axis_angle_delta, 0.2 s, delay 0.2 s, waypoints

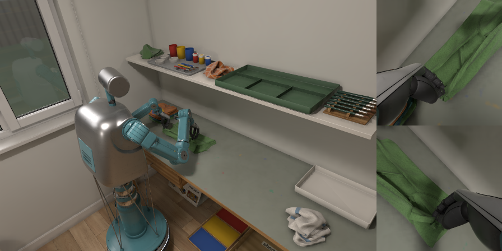R 507 -139 881, -24 -1 -97, 97 0 -24, 0, tips 12 50 120, 22 51 123, 5 58 125. L 494 167 848, -27 2 -96, -96 9 27, 0, tips 17 -48 121, 22 -55 126, 6 -49 123. Base. Camera -426 -1248 1875, 54 66 -52, 74 -67 -9

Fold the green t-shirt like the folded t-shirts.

right position: 4.0 0.0 -2.4; rotation: -0.01 0.89 0.45 7.2; thumb: 0.8 2.6 -1.6; index: -0.3 -2.0 -1.1; middle: 0.0 -1.5 -0.7
left position: 1.5 0.0 -0.9; rotation: 0.14 0.98 0.13 5.4; thumb: 0.4 -2.9 -1.9; index: -0.3 2.7 -1.5; middle: -0.1 0.7 -0.4
base: 0.1 0.0 0.0
